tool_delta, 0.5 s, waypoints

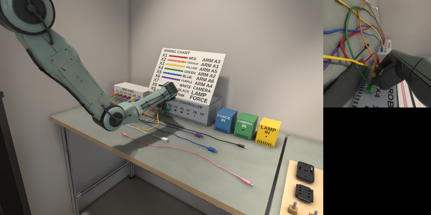R 22 430 1151, 36 68 64, -83 -8 55, 3, tips 20 41 149, 22 73 152, 8 54 76, -13 52 68. Base. Camera 493, 2 36 93, 100 -4 0

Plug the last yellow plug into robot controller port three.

R500501500499499501509t500492500i499507499m500500503r500498503
